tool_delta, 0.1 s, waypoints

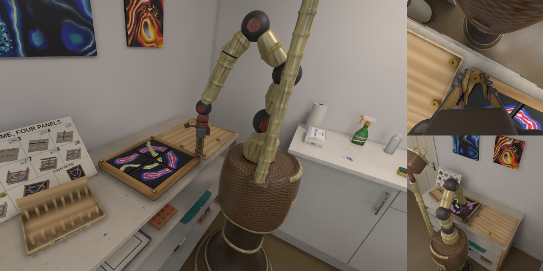R 33 587 943, 0 100 0, -2 0 -100, 27. Base. Camera 1515, 5 45 89, 99 -10 0

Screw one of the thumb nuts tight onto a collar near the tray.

R500500499500500507505 B500500500
